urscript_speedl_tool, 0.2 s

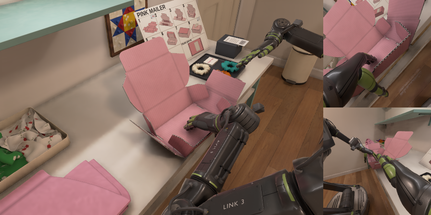R 400 470 784, 1 70 -71, -95 -22 -23, 30, tips 56 104 75, 27 144 96, 4 153 102, -17 145 97, -40 120 89. L 150 585 548, -6 100 8, 56 10 -83, 96, tips 15 12 123, 21 -106 124, 4 -106 125, -13 -107 122, -28 -105 102. Base. Camera 596, 0 64 77, 100 0 0

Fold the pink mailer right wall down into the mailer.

speedl(in_tool([-0.035, 0.025, 0.008, -0.26, -0.38, -0.53]), a=5) # right
rq_move(174) # right
set_thumb([0.000, 0.000, 0.000]) # right
set_index([0.000, 0.000, 0.000]) # right
set_middle([0.000, 0.000, 0.000]) # right
set_ring([0.000, 0.000, 0.000]) # right
set_little([0.000, 0.000, 0.000]) # right
speedl(in_tool([0.000, 0.000, 0.000, 0.00, 0.00, 0.00]), a=5) # left
rq_move(22) # left
set_thumb([0.000, 0.000, 0.000]) # left
set_index([0.000, 0.000, 0.000]) # left
set_middle([0.005, -0.004, 0.007]) # left
set_ring([0.000, 0.000, 0.000]) # left
set_little([0.000, 0.000, 0.000]) # left
set_base([0.000, 0.000, 0.00])
